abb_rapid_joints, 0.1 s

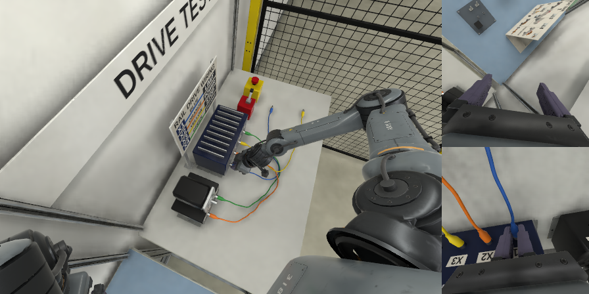R joints 30 71 -79 111 -21 -31 80, 375 -319 65, 39 15 -91, -36 93 0, 15. L joints 149 17 -126 134 -73 43 151, 308 216 476, -10 45 -89, 53 77 34, 94. Torso joints 624. Base. Head -46 63. Camera 203 -46 877, 32 -33 -89, -72 -70 0
T_ROB_R: MoveAbsJ [30.2,70.6,-79.1,111.0,-20.6,-30.6,80.1], vmax, fine, tool0;
T_ROB_R: g_MoveTo 14.7;
T_ROB_L: MoveAbsJ [149.2,17.3,-125.9,134.0,-73.5,43.5,151.4], vmax, fine, tool0;
T_ROB_L: g_MoveTo 94.0;
Set_torso [623.6];
Set_base [0.0,0.0,0.0];
Set_head [-45.8,63.0];

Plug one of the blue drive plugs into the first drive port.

T_ROB_R: MoveAbsJ [30.8,69.3,-78.6,109.8,-21.1,-30.5,80.2], vmax, fine, tool0;
T_ROB_R: g_MoveTo 0.0;
T_ROB_L: MoveAbsJ [149.3,17.3,-126.1,133.8,-73.6,43.4,151.0], vmax, fine, tool0;
Set_base [0.1,0.1,0.0];
Set_head [-45.7,63.0];
